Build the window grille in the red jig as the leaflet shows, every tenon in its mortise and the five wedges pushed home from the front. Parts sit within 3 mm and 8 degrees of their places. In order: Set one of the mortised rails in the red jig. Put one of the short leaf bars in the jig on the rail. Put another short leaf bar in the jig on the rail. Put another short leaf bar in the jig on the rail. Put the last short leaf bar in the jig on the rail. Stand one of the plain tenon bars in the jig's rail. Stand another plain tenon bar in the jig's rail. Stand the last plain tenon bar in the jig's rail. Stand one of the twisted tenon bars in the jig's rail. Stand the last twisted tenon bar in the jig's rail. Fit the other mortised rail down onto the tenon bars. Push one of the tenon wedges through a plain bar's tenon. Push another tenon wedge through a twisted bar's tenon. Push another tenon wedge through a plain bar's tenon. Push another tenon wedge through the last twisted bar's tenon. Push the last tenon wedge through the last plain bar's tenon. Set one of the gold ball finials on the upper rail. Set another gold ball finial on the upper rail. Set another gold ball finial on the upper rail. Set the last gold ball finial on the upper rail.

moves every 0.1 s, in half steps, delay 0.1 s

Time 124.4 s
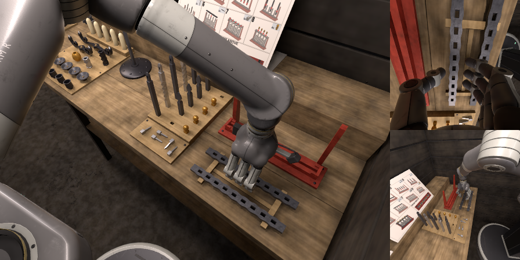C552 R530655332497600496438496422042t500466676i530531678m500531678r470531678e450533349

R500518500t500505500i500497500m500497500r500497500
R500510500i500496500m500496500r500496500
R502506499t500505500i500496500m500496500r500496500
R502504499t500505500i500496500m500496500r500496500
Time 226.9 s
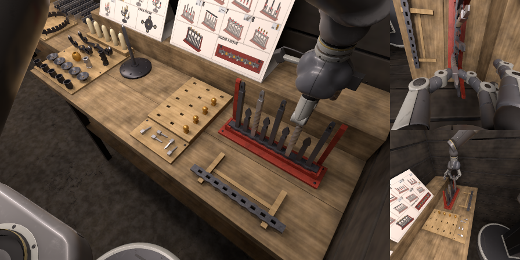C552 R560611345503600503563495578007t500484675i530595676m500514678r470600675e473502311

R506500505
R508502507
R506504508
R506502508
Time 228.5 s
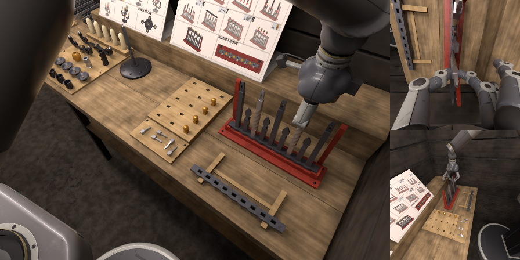C552 R563617348503600505562495578007t500484675i530595676m500514678r470600675e477507313

R499508498
R499508498
R499508498
R500498500
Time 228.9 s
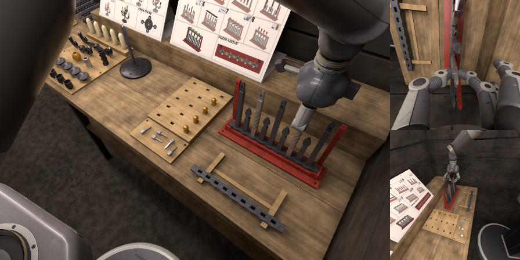C552 R562620348504600505562494578007t500484675i530594676m500514677r470600675e477507313

hold
hold
hold
hold
hold
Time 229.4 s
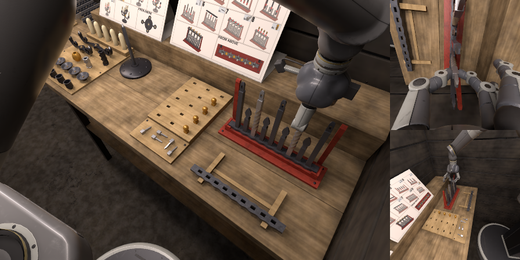C552 R562619348504600505562494578007t500484675i530594676m500514678r470600675e477507313

R499500498t500517492m500468484
Rt500514495i500500501m500473487r500499500
R500500500t500492505i500499501m500495500r500497501
Rt500461510i500497502m500530509r500494502
Rt500439506i500496502m500563505r500493503
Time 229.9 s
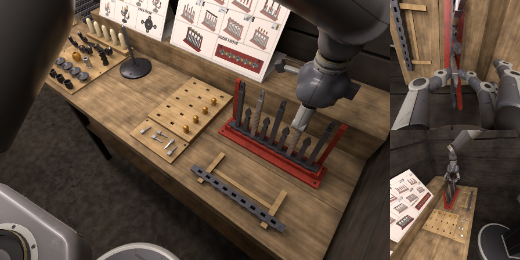C552 R562619348504600505562494578009t500482676i530595676m500514678r470598675e477507313

Rt500437499m500564502r500494503
Rt500456493m500549493r500496501
Rt500473491i500499500m500527492
Rt500485494m500514495r500499500
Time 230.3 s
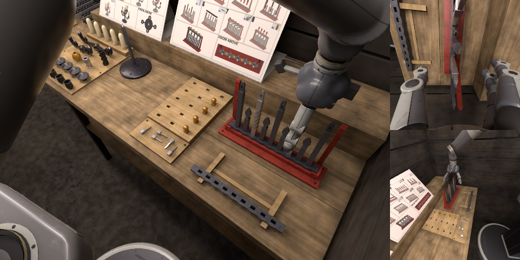C552 R562620348504600505562494578139t500418681i530591678m500580682r470591678e478507313

Rt500492496i500499500m500505497r500499500
R500492500t500505498i500491500m500492499r500491500
R500478500t500510499i500488500m500489500r500488500
R501456502t500510499i500489500m500489500r500489500
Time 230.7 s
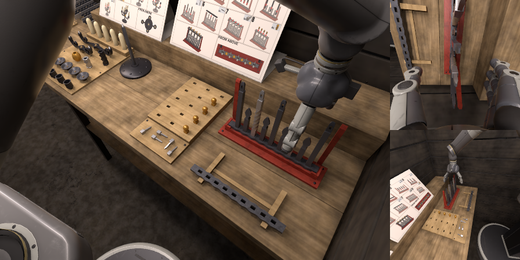C552 R562618348504600505562494578148t500413677i530585679m500584678r470585679e477507312

R500434500t500509499i500490499m500489499r500489499
R491424495t500508500i500489500m500489500r500489500
R480424487t500507500i500489500m500489500r500489500
R462444471t500507500i500488500m500488500r500488500
